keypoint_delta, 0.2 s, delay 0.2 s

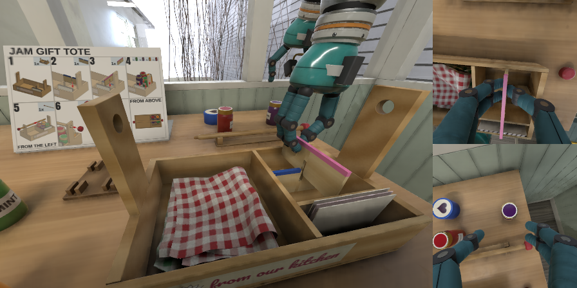R 221 45 508, -2 93 38, 100 1 3, 69, tips 0 -44 145, 12 42 147, -12 43 147. L 147 127 231, -7 100 -2, 98 7 20, 0, tips 0 9 145, 12 -7 147, -12 -8 146. Base. Head -10 30. Camera 227, 0 50 87, 100 0 0

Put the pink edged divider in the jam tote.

R500500500496500500505500500t500500500m500500500 L500509499504501501496500499t500478487i500518491m500516492 B500500500 E500500
